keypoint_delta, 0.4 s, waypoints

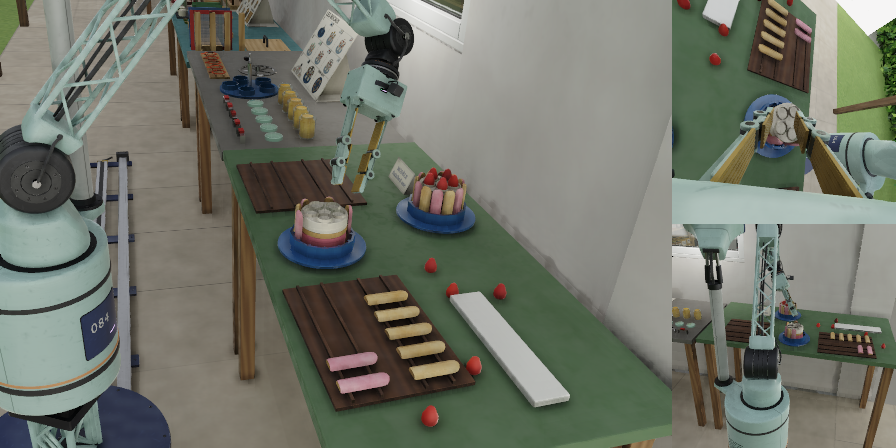R 70 581 1296, -22 77 -60, -85 -45 -26, 43. Base. Camera 743, 3 47 88, 100 -7 0

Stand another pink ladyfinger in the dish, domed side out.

R540501388442503522485482496 B500500500
